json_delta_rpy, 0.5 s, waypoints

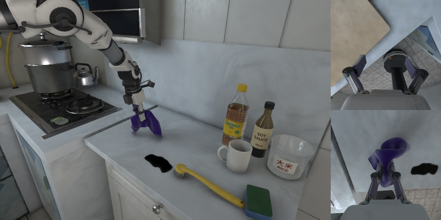R 490 -737 114, 14 -16 -98, -74 -67 0, 15. L 680 248 188, 0 0 -100, 0 -100 0, 96. Camera -261 -792 497, 90 -7 -42, -7 -100 1

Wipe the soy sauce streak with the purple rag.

{"right": {"position": {"x": -49.8, "y": 15.2, "z": -30.1}, "rotation": {"roll": 4.4, "pitch": 3.9, "yaw": 0.5}, "grip": 0.08}, "left": {"position": {"x": -0.2, "y": 0.0, "z": 0.3}, "rotation": {"roll": 0.0, "pitch": -0.1, "yaw": 0.0}}}
